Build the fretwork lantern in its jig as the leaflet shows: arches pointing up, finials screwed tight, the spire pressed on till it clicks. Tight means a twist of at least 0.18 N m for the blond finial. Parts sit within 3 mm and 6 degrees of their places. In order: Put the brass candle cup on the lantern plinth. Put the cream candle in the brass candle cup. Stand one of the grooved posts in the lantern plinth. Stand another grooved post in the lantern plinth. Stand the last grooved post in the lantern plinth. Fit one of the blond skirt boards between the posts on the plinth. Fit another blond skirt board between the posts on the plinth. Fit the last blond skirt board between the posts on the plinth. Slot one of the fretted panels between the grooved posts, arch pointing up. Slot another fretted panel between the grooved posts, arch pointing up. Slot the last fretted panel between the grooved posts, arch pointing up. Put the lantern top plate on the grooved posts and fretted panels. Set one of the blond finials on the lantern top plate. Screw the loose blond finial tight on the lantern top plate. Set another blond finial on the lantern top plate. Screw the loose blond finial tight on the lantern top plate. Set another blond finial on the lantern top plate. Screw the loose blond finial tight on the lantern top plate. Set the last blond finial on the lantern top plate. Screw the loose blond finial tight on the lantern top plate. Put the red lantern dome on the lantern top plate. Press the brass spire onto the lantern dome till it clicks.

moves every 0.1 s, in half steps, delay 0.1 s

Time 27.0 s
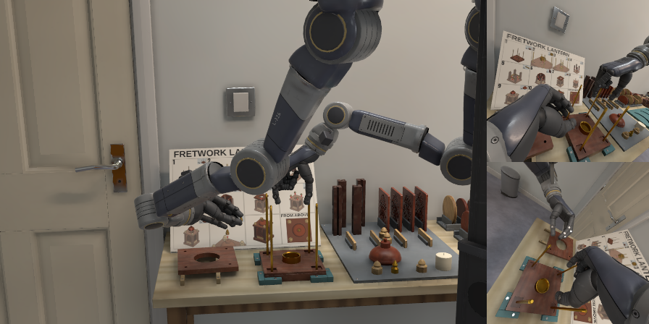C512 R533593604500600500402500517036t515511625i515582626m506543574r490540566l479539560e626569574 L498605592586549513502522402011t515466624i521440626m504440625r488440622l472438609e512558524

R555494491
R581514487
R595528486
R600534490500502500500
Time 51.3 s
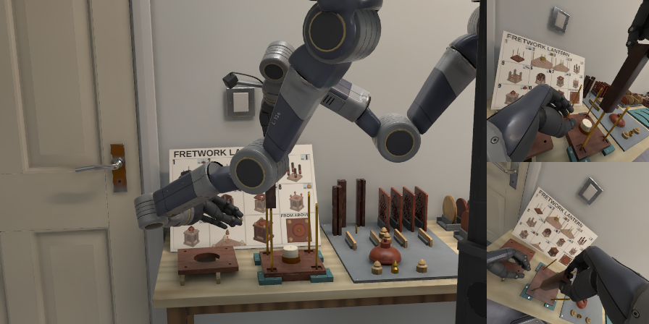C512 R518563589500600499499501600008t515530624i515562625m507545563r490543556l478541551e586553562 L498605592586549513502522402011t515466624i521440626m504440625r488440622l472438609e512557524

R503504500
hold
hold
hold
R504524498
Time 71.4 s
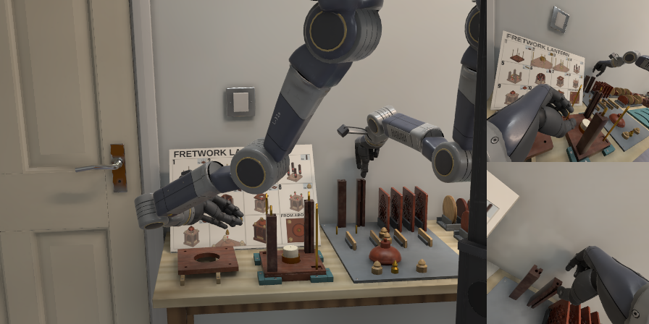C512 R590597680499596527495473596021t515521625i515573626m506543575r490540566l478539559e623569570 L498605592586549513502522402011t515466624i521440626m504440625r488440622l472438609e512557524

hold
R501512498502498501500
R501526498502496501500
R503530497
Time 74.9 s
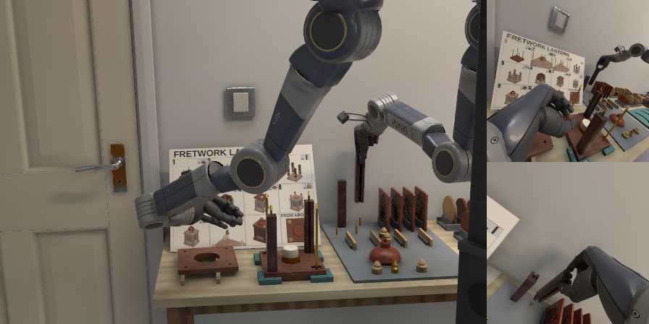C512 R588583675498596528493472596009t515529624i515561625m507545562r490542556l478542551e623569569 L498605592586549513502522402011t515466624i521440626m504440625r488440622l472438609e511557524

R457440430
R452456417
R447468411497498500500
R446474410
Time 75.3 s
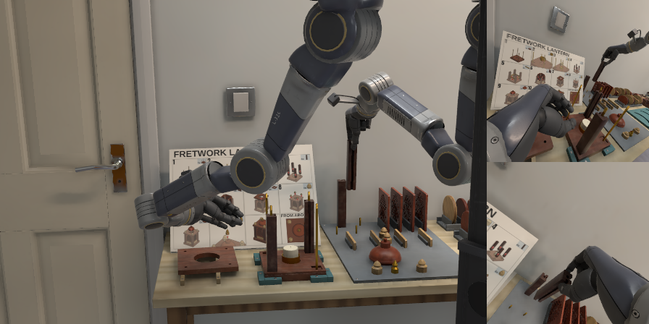C512 R577572659497596527492473596009t516529625i516561625m507545562r490542556l478542551e623569566 L498605592586549513502522402011t515466624i521440626m504440625r488440622l472438609e511557524

R446476410
R444474411498498499500
R442470414
R438468419497498500500
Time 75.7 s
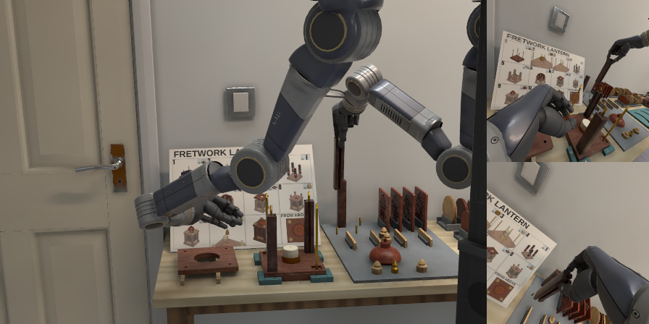C512 R565566640497596527490473596009t516529625i516561625m507545562r490542556l478542551e622569564 L498605592586549513502522402011t515466624i521440626m504440625r488440622l472438609e511557524

R433466425
R427466431496498499500
R422468437
R416466447497498500500e424472509
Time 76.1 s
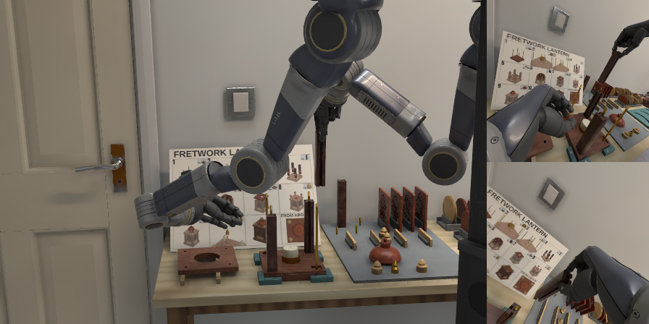C512 R549559625497597525489475596009t516529625i516561625m507545562r490542556l478542551e611566567 L498605592586549513502522402011t515466624i521440626m504440625r488440622l472438609e511557524

R410462458497498500500
R408462469497498500500
R407468479497498500500
R419486484
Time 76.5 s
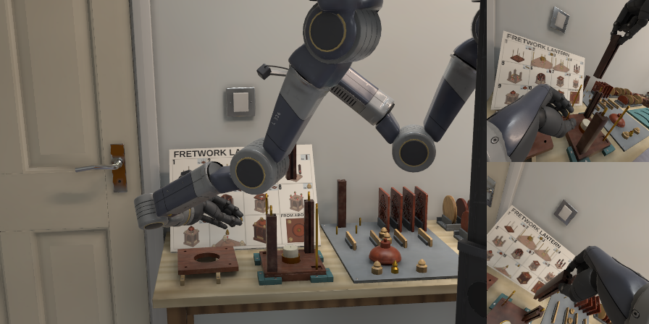C512 R528552617497597523488477597009t516529625i516561625m507545562r490542556l478542551e593557569 L498605592586549513502522402011t515466624i521440626m504440625r488440622l472438609e512558524

R439508488499498502500
R462528492
R481542497499498502500
R496538499
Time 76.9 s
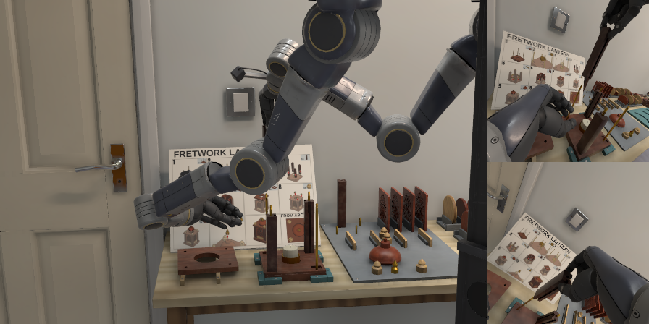C512 R518557616497598522487478597009t516529625i516561625m507545562r490542556l478542551e589555568 L498605592586549513502522402011t515466624i521440626m504440625r488440622l472438609e512558524

R503518500
R503502500
hold
hold
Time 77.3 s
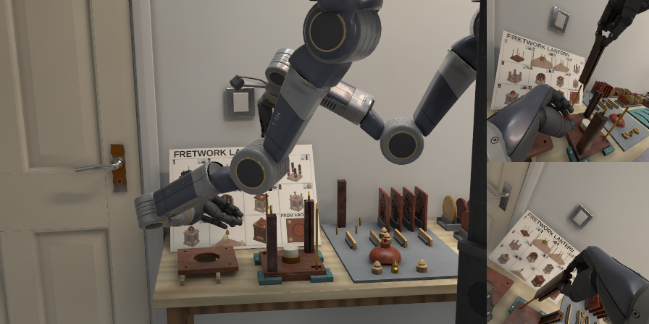C512 R517559616497598522487478597009t516529625i516561625m507545562r490542556l478542551e590555568 L498605592586549513502522402011t515466624i521440626m504440625r488440622l472438609e512558524

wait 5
R504498498
hold
hold
R503498500500502500500
R500502500500508500500
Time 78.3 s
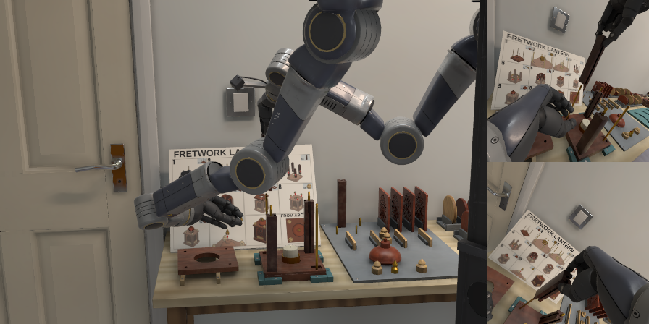C512 R518559616497598522488478597009t516529625i516561625m507545562r490542556l478542551e590555568 L498605592586549513502522402011t515466624i521440626m504440625r488440622l472438609e512558524

R497506500498516499500
R497508500498514499500
R500508500
R501506498500502500500
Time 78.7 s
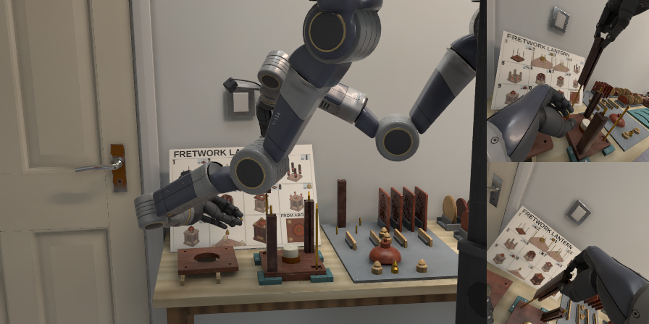C512 R516561616500598521495479598009t516529625i516561625m507545562r490542556l478542551e587554568 L498605592586549513502522402011t515466624i521440626m504440625r488440622l472438609e512558524

R503506500
R503506500
R503508500t503524492i504479492r500501499
R501506498
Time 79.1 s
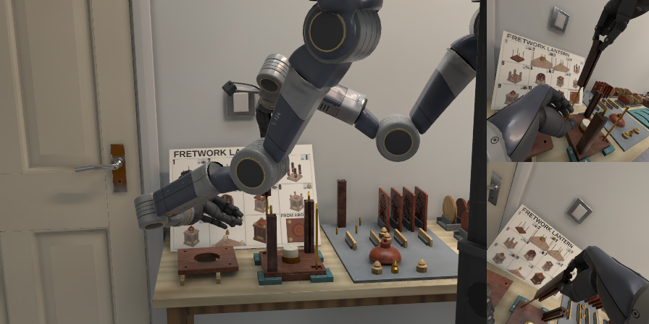C512 R516563616500598521496479598009t516529625i517561626m507545562r490542556l478542551e588554567 L498605592586549513502522402011t515466624i521440626m504440625r488440622l472438609e512558524

hold
hold
Rt503520493i499481493
Rt503513496i498488496
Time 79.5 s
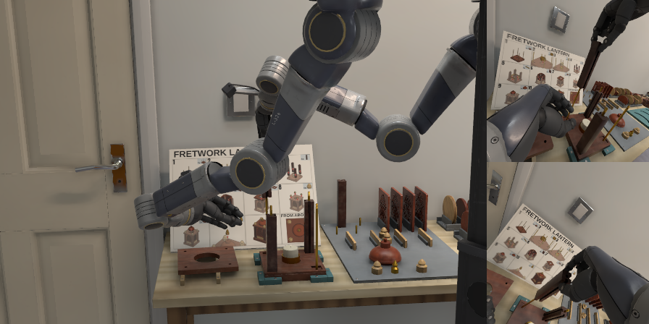C512 R516564616500598521496479598009t515529624i518562626m507545562r490543556l478542551e588554567 L498605592586549513502522402011t515466624i521440626m504440625r488440622l472438609e512558524

Rt503511497i499490497
hold
R504514501t501512497
R504540501t501513497
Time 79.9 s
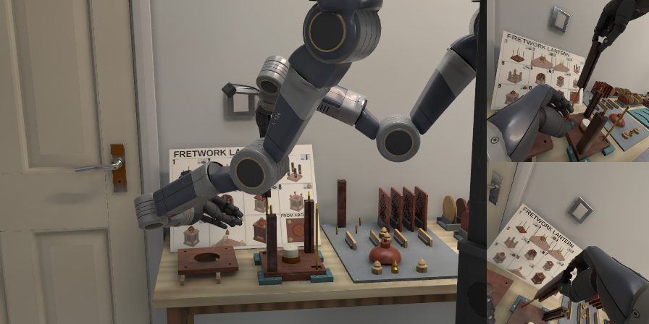C512 R516565616500598521496479598010t517528625i515562626m507545562r490543556l478542551e588554567 L498605592586549513502522402011t515466624i521440626m504440625r488440622l472438609e512558524

R506564500t501513496
R504576498t501514496i502488496
R503580497
R503580497t501515496i502486496
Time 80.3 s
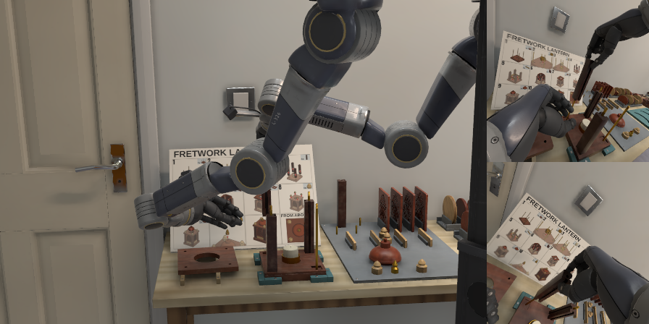C512 R516581616500598521496479598009t517529624i515562626m507545562r490543556l478542551e593558566 L498605592586549513502522402011t515466624i521440626m504440625r488440622l472438609e512558524

R503580497
R503580497t501516495
R501568498i502485495
R503554500
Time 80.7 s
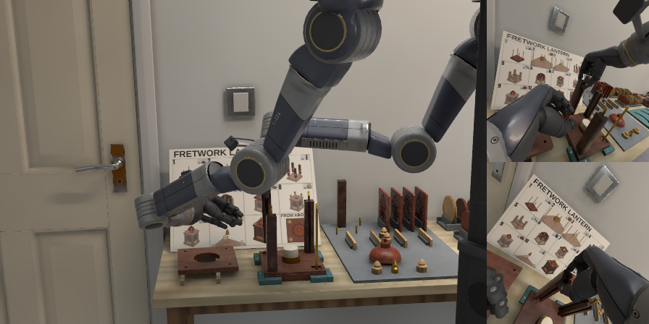C512 R517598616500598521496479598009t516529624i515562626m507545562r490543556l478542551e596560565 L498605592586549513502522402011t515466624i521440626m504440625r488440622l472438609e512558524

R503538500t502516495i503484494
R503524500
R503510500i503484495
R502502501t502514496i502487496
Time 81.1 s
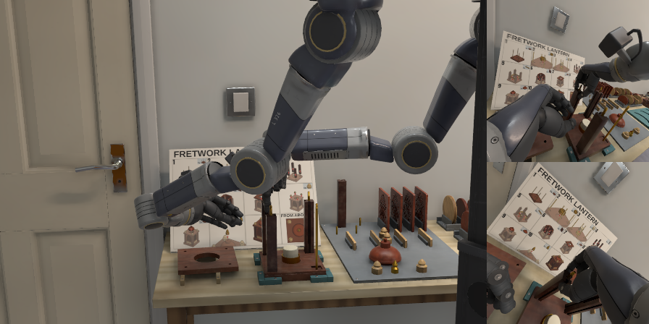C512 R517604616500598521496479598009t516529624i516562626m507545562r490543556l478542551e597560565 L498605592586549513502522402011t515466624i521440626m504440625r488440622l472438609e512558524

Rt501511497i501490497
Rt501512497i501488497
Rt502514496i502486496
Rt501507498i501493498
Rt501500500i501500500
Rt500498500i500502500
Rt500497500i500503500
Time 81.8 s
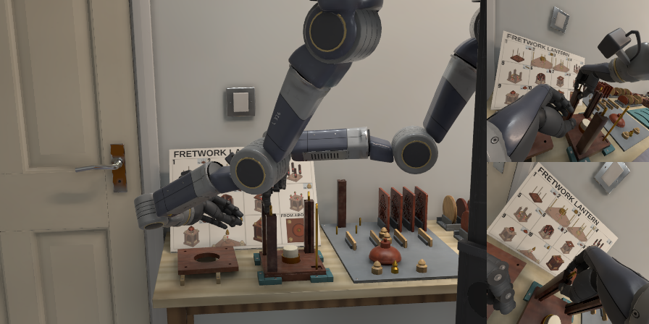C512 R517604616500598521496479598011t515528624i516563626m507545562r490543556l478542551e596560565 L498605592586549513502522402011t515466624i521440626m504440625r488440622l472438609e511558524

Rt500497500i499504500
Rt501493500i500508500m500499503r500499502l500499502
R504500498t500496500m500498507r500499503l500499503
Ri500504499m500499509r500498507l500499503
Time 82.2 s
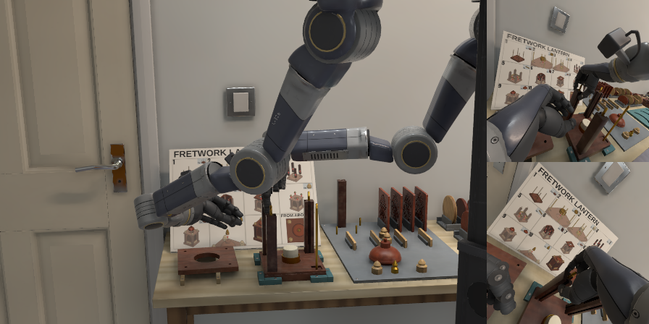C512 R516604616500598521496479598019t516522624i515570626m507544564r490542557l478542552e596560565 L498605592586549513502522402011t515466624i521440626m504440625r488440622l472438609e512558524

Rm500500508r500500505l501498505
Rm499501506r500500503l501499503
Rm499501504r500500502l500500503
Rm499501504r500500502l500500502
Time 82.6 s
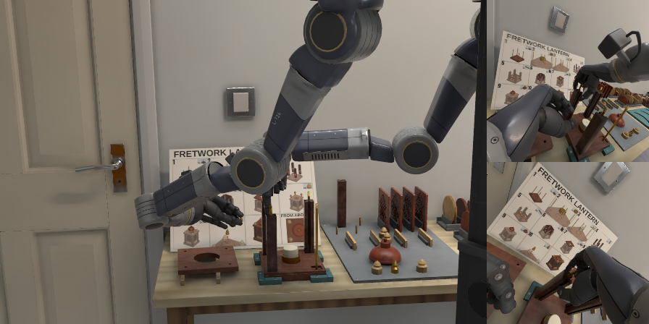C512 R517604616500598521496479598021t515521624i515572625m506543573r490541562l478540556e597560565 L498605592586549513502522402011t515466624i521440626m504440625r488440622l472438609e511558524

R503480500i500499500r500500502
R503454500m500501503r500500502
R507440501m500501501l501500501
R510444503m500500499r500499501
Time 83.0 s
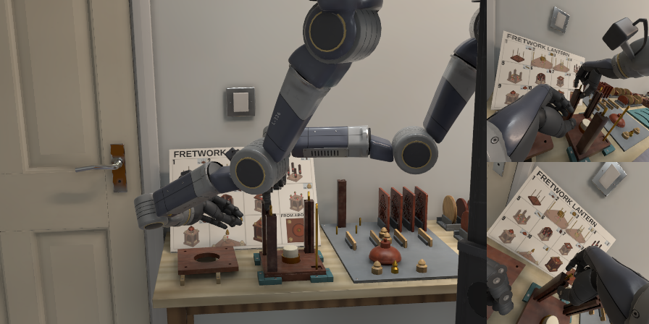C512 R517598616500598521496479598022t515521624i515572625m506544576r490541565l478540558e597560565 L498605592586549513502522402011t515466624i521440626m504440625r488440622l472438609e512558524

R528460516m500500498
R553476534503500500500l500499501
R576492546
R591502553504500501500
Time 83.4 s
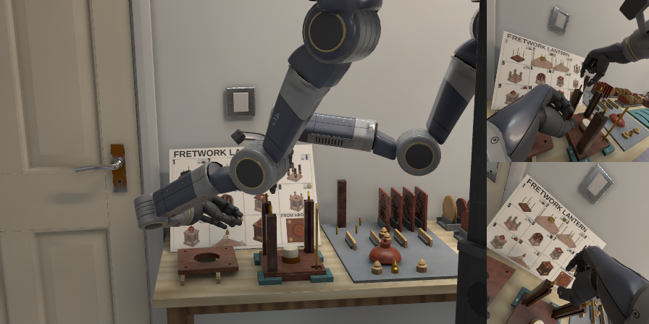C512 R524590621500598522495478597021t515521624i515572625m506544575r490540566l479539559e604564566 L498605592586549513502522402011t515466624i521440626m504440625r488440622l472438609e512558524

R596506560
R589504568
R583502573503500500500
R579504574504500501500
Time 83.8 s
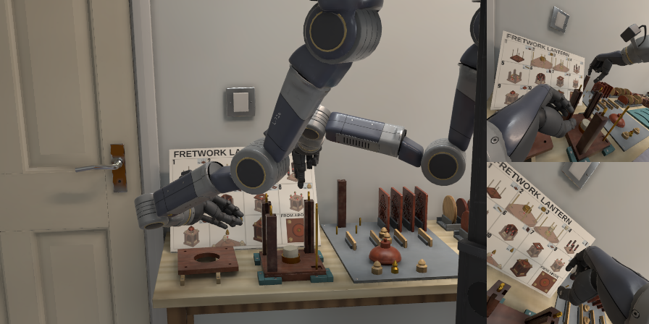C512 R544591635499597524496476597021t515521624i515572625m506544575r490540566l478539560e617568565 L498605592586549513502522402011t515466624i521440626m504440625r488440622l472438609e512558524

R575504576
R569502582503500500500
R567502588503500500500
R566504592504500501500
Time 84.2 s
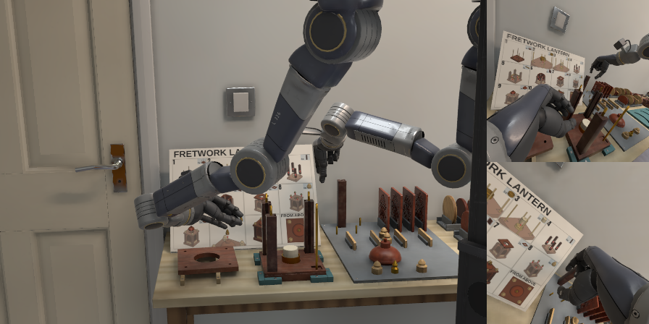C512 R559592653499597525495475597021t515521624i515572625m506544575r490540566l478539560e621569566 L498605592586549513502522402011t515466624i521440626m504440625r488440622l472438609e511558524

R563504593
R560506590
R550512577502500501500
R540520558
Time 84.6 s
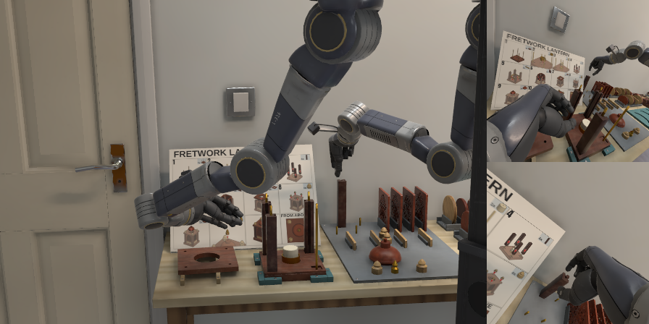C512 R572594673499596527495473596021t515521624i515572625m506544575r490540566l478539560e619568572 L498605592586549513502522402011t515466624i521440626m504440625r488440622l472438609e512558524

R524516533
R511506512503500500500
hold
hold
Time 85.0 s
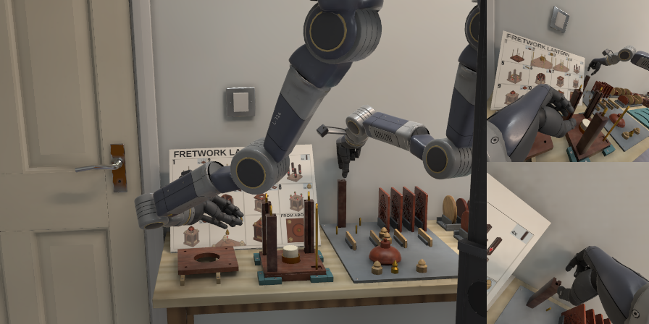C512 R576597680499596527495472596021t515521624i515572625m506544575r490540566l478539560e619567573 L498605592586549513502522402011t515466624i521440626m504440625r488440622l472438609e512558524

hold
hold
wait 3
R500500497
hold
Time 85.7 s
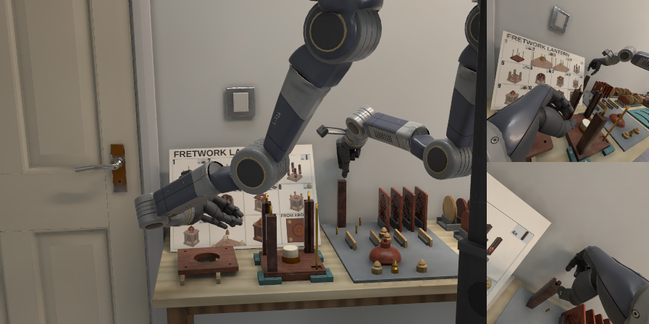C512 R576597680499596528495472596021t515521624i515572625m506544575r490540566l478539560e619567573 L498605592586549513502522402011t515466624i521440626m504440625r488440622l472438609e512558524

hold
R501500498
R500512497
R498526496499502502500
